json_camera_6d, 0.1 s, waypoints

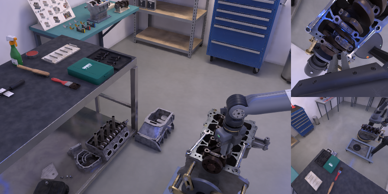R 315 212 1122, -1 80 60, 89 -26 37, 13. Base. Camera 1864, 2 -80 -60
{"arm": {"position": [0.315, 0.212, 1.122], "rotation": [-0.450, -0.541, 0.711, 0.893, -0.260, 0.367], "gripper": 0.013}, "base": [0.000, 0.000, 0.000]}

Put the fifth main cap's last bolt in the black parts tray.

{"arm": {"position": [0.315, 0.208, 1.117], "rotation": [-0.941, -0.213, 0.263, 0.338, -0.556, 0.759], "gripper": 0.000}, "base": [0.000, 0.000, 0.000]}
